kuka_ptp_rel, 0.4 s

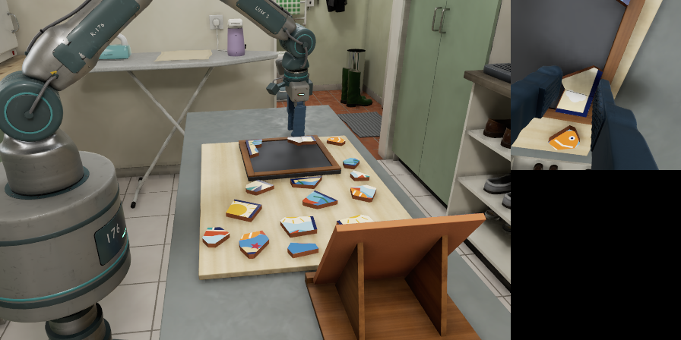R joints -33 44 82 9 51 11, 565 381 930, -2 13 -99, -27 95 13, 37. Torso joints 178. Base. Camera 599 -777 1355, -11 89 -44, 99 12 -2

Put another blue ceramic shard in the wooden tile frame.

PTP_REL {A1 9.01, A2 -1.35, A3 1.92, A4 0.90, A5 3.23, A6 -25.82}
GRIP(30.3)
